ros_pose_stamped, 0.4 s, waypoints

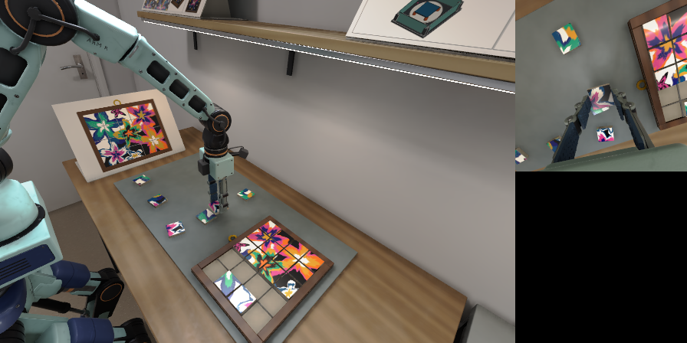R 499 -164 79, 0 0 -100, -11 -99 0, 48. Base. Camera 163 -657 598, 59 58 -56, 72 -69 6
pose: {position: {x: 0.4985, y: -0.1645, z: 0.0785}, orientation: {x: -0.998, y: 0.056, z: -0.002, w: 0.002}}
gripper: {position: 0.0476}
base: {forward: 0.0000, left: 0.0000, turn_left: 0.000}

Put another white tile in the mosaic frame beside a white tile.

pose: {position: {x: 0.4531, y: -0.2794, z: 0.0783}, orientation: {x: -0.950, y: 0.314, z: -0.003, w: -0.002}}
gripper: {position: 0.0399}
base: {forward: 0.0000, left: -0.0002, turn_left: 0.000}
